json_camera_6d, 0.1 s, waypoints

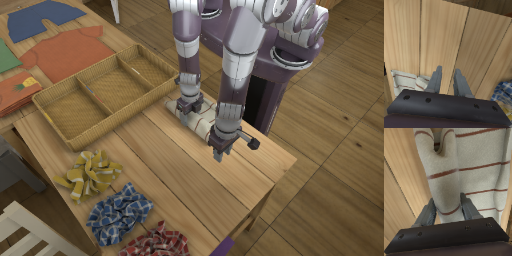R -7 -40 1043, 0 61 79, 73 -54 41, 56. L 96 83 836, 0 61 79, -72 55 -42, 30. Base. Camera 831, -1 -61 -79
{"right": {"position": [-0.007, -0.040, 1.043], "rotation": [-0.679, -0.583, 0.447, 0.734, -0.539, 0.412], "gripper": 0.056}, "left": {"position": [0.096, 0.083, 0.836], "rotation": [0.690, 0.575, -0.440, -0.724, 0.546, -0.421], "gripper": 0.030}, "base": [0.000, 0.000, 0.000]}

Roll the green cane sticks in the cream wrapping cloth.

{"right": {"position": [-0.020, -0.047, 1.011], "rotation": [-0.679, -0.584, 0.446, 0.734, -0.543, 0.407], "gripper": 0.048}, "left": {"position": [0.097, 0.083, 0.836], "rotation": [0.690, 0.574, -0.441, -0.724, 0.553, -0.413], "gripper": 0.030}, "base": [0.000, 0.000, 0.000]}
